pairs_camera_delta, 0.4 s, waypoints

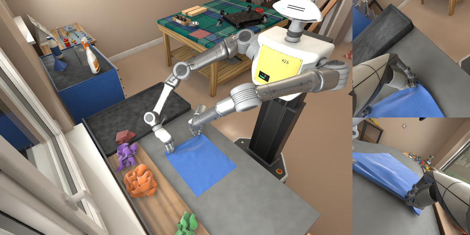R -28 196 1256, 25 83 50, 54 31 -79, 0, tips 17 42 135, 26 53 135, 6 53 136, -11 52 131. L 143 99 1332, 24 82 51, 54 33 -77, 0, tips 17 -43 136, 28 -54 136, 8 -54 136, -11 -51 131. Base. Camera 1061, -7 -69 -72

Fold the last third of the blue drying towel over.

R: position x=-2 y=+0 z=+3 rotation rx=+0.0 ry=-0.1 rz=+0.0 grip=+1 thumb thumb_x=+3 thumb_y=+25 thumb_z=-11 index index_x=-4 index_y=-13 index_z=-5 middle middle_x=-1 middle_y=-9 middle_z=-4 ring ring_x=+0 ring_y=+1 ring_z=+0 | L: position x=-1 y=-1 z=+5 rotation rx=+0.0 ry=-0.1 rz=-0.1 thumb thumb_x=+4 thumb_y=-28 thumb_z=-11 index index_x=-6 index_y=+14 index_z=-6 middle middle_x=-1 middle_y=+8 middle_z=-4 ring ring_x=+0 ring_y=+0 ring_z=+0 | base forward=+0 left=+0 turn_left=+0.0
